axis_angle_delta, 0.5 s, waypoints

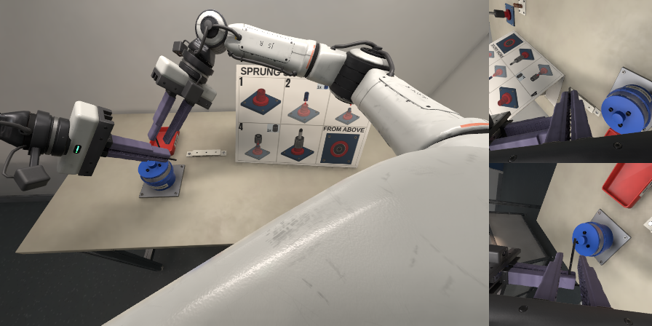R 510 -13 185, -7 70 -71, 0 -71 -71, 26. L 464 0 167, 1 -71 -71, 0 71 -71, 3. Base. Head -30 53. Camera 134 -37 491, 52 -30 -80, -50 -86 0

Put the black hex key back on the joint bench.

right position: 0.0 0.8 -1.0; rotation: -0.07 -0.41 -0.91 0.1; gripper: 0.0
left position: 0.0 0.0 0.0; gripper: 0.0
base: 0.0 0.0 0.0
head: 0.1 -0.1
